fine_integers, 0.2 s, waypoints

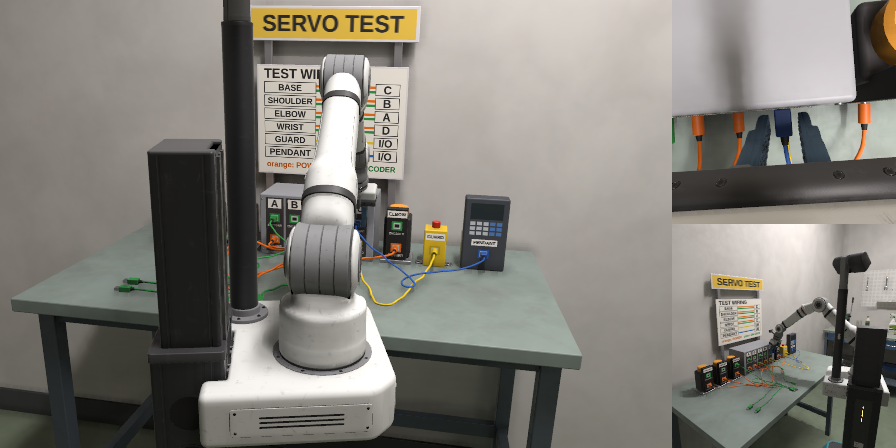R 215 687 126, 11 39 -92, 96 -28 0, 28. Base. Camera -16 -860 557, 11 96 -27, 99 -10 2
21475,68734,12606,-22829,-17146,-4775,2781,0,0,0

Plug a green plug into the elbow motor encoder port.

21270,68376,13083,-22920,-17086,-4806,2781,-2,2,2
